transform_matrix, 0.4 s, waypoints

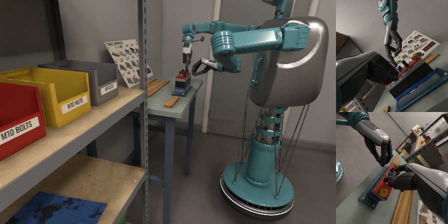R 526 -74 993, -1 -12 -99, 16 98 -12, 0, tips 32 78 95, 29 110 121, 6 40 64. L 473 12 967, 70 -12 -70, -69 12 -71, 0, tips 15 -41 124, 24 -50 125, 6 -50 125. Base. Camera 473 1230 1210, 11 -92 -37, -99 -13 3
right matrix: -0.987 0.162 -0.010 0.526 0.162 0.980 -0.115 -0.074 -0.009 -0.115 -0.993 0.993; gripper: 0.000; thumb: 0.032 0.078 0.095; index: 0.029 0.110 0.121; middle: 0.006 0.040 0.064
left matrix: -0.167 -0.692 0.702 0.473 -0.986 0.119 -0.117 0.012 -0.002 -0.712 -0.702 0.967; gripper: 0.000; thumb: 0.015 -0.041 0.124; index: 0.024 -0.050 0.125; middle: 0.006 -0.050 0.125
base: 0.000 0.000 0.000

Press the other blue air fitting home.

right matrix: -0.987 0.161 -0.010 0.526 0.161 0.980 -0.116 -0.074 -0.009 -0.116 -0.993 0.988; middle: 0.006 0.039 0.065
left matrix: -0.167 -0.692 0.702 0.473 -0.986 0.119 -0.117 0.012 -0.002 -0.712 -0.703 0.966; thumb: 0.016 -0.044 0.123; index: 0.024 -0.049 0.125; middle: 0.006 -0.049 0.125
